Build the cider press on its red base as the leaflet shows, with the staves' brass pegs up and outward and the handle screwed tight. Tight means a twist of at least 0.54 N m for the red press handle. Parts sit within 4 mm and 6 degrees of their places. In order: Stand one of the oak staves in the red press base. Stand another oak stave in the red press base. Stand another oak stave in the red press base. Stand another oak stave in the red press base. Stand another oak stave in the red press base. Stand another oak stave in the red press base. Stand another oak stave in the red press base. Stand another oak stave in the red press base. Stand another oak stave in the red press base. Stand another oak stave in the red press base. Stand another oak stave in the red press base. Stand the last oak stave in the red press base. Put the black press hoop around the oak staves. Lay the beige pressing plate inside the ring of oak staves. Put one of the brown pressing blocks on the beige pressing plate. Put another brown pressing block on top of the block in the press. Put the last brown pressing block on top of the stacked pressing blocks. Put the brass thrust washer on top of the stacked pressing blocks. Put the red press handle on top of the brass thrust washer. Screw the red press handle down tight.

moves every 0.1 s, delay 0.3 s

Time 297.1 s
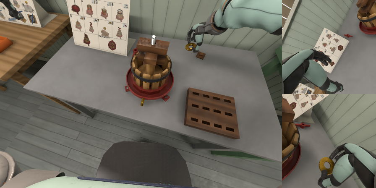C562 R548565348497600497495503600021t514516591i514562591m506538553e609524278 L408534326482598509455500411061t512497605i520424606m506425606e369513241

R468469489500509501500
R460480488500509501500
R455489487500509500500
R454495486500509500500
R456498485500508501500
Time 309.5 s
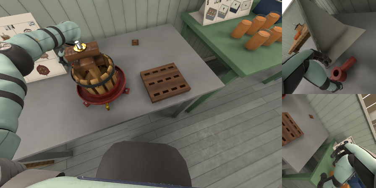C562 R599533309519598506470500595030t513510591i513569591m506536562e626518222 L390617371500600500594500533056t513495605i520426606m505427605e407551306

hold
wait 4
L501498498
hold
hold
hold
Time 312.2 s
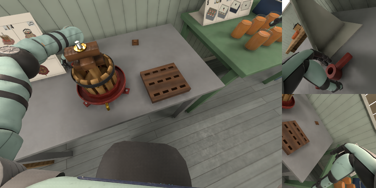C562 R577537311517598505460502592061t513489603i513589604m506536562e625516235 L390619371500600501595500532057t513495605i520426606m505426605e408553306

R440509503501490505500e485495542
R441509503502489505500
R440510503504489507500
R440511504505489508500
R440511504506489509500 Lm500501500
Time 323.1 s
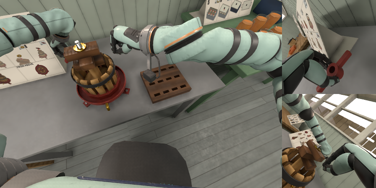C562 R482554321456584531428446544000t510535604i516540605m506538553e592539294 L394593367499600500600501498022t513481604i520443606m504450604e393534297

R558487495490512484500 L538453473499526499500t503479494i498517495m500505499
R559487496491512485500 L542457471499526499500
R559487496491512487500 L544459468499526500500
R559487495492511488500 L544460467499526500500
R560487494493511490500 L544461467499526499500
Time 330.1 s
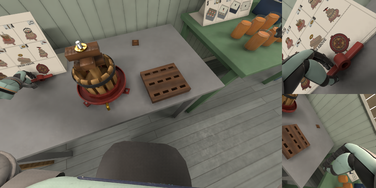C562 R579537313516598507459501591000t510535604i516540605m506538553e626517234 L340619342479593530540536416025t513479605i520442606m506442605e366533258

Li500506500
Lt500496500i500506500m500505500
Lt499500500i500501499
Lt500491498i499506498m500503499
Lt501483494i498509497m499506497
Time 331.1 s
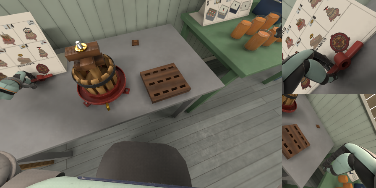C562 R579537313516598507459501591000t510535604i516540605m506538553e626517234 L340619341479593530540536416013t513473604i520448606m505448605e366533258

hold
L501498497501501497500
L501498493502502495500
L504498487
L507498482
L510498477500499499500
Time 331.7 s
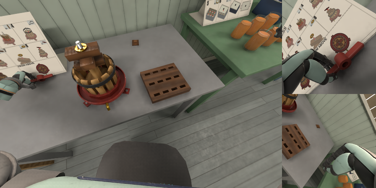C562 R579537313516598507459501591000t510535604i516540605m506538553e626517234 L340619340484593532540536416013t513473604i520448606m506448605e366532257

L512498474499498499500
L513498471496498498500
L515498469493497496500
L517498469491497495500
L519499469490497494500
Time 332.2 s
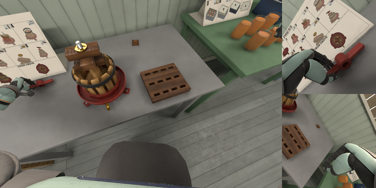C562 R579537313516598507459501591000t510535604i516540605m506538553e626517234 L345618328484594529543533416013t513473604i520448606m506448605e365527249

L521499468490497494500
L521499468491498494500e502490482
L521499470491498494500
L521499472490497494500
L521499475490497494500
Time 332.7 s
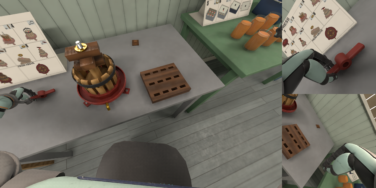C562 R579537313516598507459501591000t510535604i516540605m506538553e626517234 L356619310493599512550514415013t513473604i520448606m506448605e366521239

L519499479491497494500
L517499482491497494500
L513498485491498494500
L508498491495499496500
L503498496498499498500
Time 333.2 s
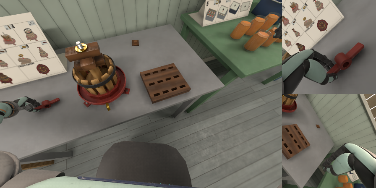C562 R579538313516598507459501591000t510535604i516540605m506538553e626517235 L367619298503600494556494417013t513473604i520448606m506448605e368516235

hold
hold
hold
hold
L500499499
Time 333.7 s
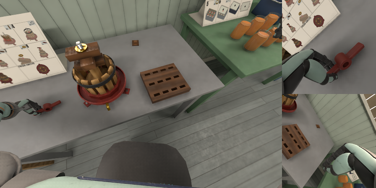C562 R579537313516598507459501591000t510535604i516540605m506538553e626517235 L369619295507599489557487419013t513473604i520448606m506448604e368515234

hold
L500499499
hold
hold
L502498498497499498500
L503498497493498495500t502479492i498513495m499507497
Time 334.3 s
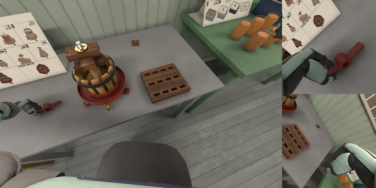C562 R579537313516598507459501591000t510535604i516540605m506538553e626517235 L369619295507599489557487419013t513474604i520448606m506448605e368515234

L502498498491498494500
L500498500491498494500
L499498501492497494500
L499498502492497493500
L499498501492497493500
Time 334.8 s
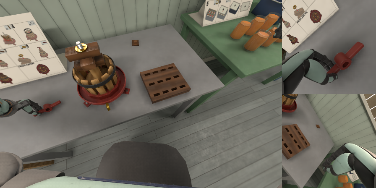C562 R579538313516598507459501591000t510535604i516540605m506538553e626517235 L369619294515596478558473423013t513474604i520449606m505448605e368515237

L499498501492497493500
L499498501492497493500
L499498501492497493500
L499499502492497493500
L498499502492497493500
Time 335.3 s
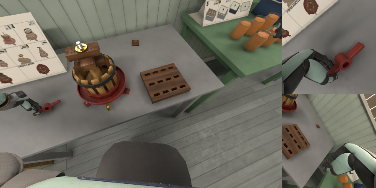C562 R579537313516598507459501591000t510535604i516540605m506538553e626517234 L369618295530588464557453433013t513474604i520449606m505448605e368517240

L498499501492497493500
L498499501493497493500
L499499501493497493500
L499499501493497493500
L498500501493497493500
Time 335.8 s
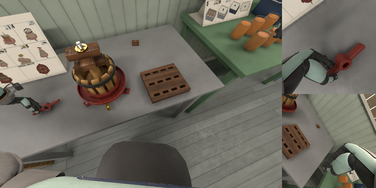C562 R579537313516598507459501591000t510535604i516540605m506538553e626517234 L368618296543578454553437443013t513473604i520449606m505448605e366522245

L498500500493497493500
L498500500493497492500
L498500500493497492500
L498501501493497493500
L499502500493498493500
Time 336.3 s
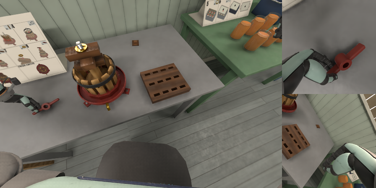C562 R579537313516598507459501591000t510535604i516540605m506538553e626517234 L368618296556564447546423456013t513473604i520449606m505448605e366527251

hold
L500499499499499499500
hold
hold
Lt503484495i498510497m500505499
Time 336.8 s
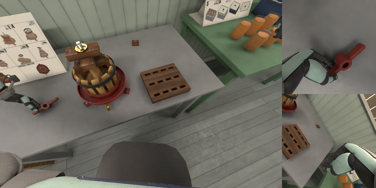C562 R579537313516598507459501591000t510535604i516540605m506538553e626517234 L367619297564553444540415465013t512473604i520449606m505448605e365532255

Lt501494499i499503499m500502500
Lt500501500i500499500m500499500
Lt500501500i500499500
Lt500501500i500498500m500498500
Lt500501500i500498500m500496500
Lt500503500i500497500m500495500
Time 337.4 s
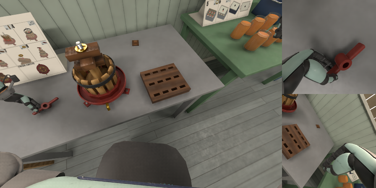C562 R579537313516598507459501591000t510535604i516540605m506538553e626517234 L367619297564553444540415465016t513476605i520447606m505448605e365532255

Lt500503499m500494500
Li500498499m500493500
Lt500501500i500499500m500492501
hold
L498500501m500491502
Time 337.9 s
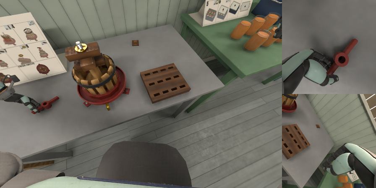C562 R579538313516598507459501591000t510535604i516540605m506538553e625517235 L367619297564553444540415465021t513479604i520444606m505447604e365532255

L497500502
L496500503m500490503
L495500504
L493500505m500489503
L492500506
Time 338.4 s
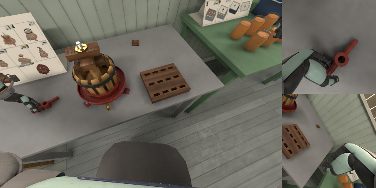C562 R579538313516598507459501591000t510535604i516540605m506538553e625517235 L366619298564553444540415465022t512479605i520443606m505446603e365532256

L492499506m500489502
L492497507
L491490507m501489502
L492485506i500501499
L495488503i500502499m501500500
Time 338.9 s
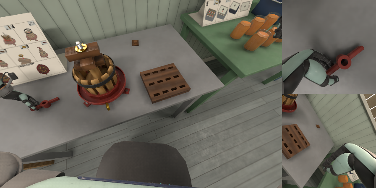C562 R579538313516598507459501591000t510535604i516540605m506538553e625517235 L363618300564553444540415465024t512479605i520443606m505444605e365535259

Lm500508499
L501497499t500499500i499500500m500510499
Li500499500m499508499
Li500499500m500503499
hold
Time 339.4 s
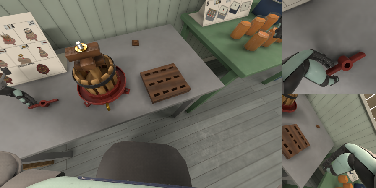C562 R579537313516598507459501591000t510535604i516540605m506538553e626517234 L361614303564553444540415465025t512479605i520443606m506441606e366534259

L500496499i500501500
L500490499
L501484499
L501480499
L503471501502503502500
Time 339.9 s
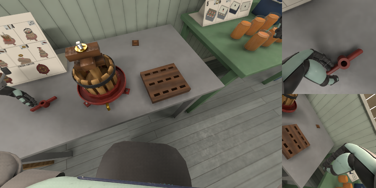C562 R579537313516598507459501591000t510535604i516540605m506538553e626517234 L361613303564553444540415465023t512479605i520443606m506444605e366533258

L506456504506507506500
L513448511509510509500t500505500i500495500m500494501
L522448520510511509500t500510500i500489500m500489501
L530457530510511509500t500515500i500484500m500484501
L536468537511511508500t500513500m500487500
